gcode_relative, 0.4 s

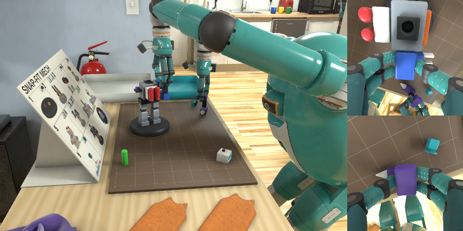R 371 -168 904, 0 0 -100, -28 -96 0, 21, tips 0 -18 145, 12 20 146, -12 20 146. L 526 -47 1003, -1 1 -100, 44 -90 -1, 21, tips 0 20 145, 12 -18 146, -12 -18 146. Base. Camera 512 914 1302, -2 -91 -41, -100 2 1

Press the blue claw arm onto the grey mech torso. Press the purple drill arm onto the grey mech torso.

T1 G91 G1 X0.0 Y0.0 Z0.0 A0.0 B0.0 C0.0 S6.5
T2 G91 G1 X0.2 Y-0.2 Z-2.6 A0.0 B0.0 C0.0 S6.8
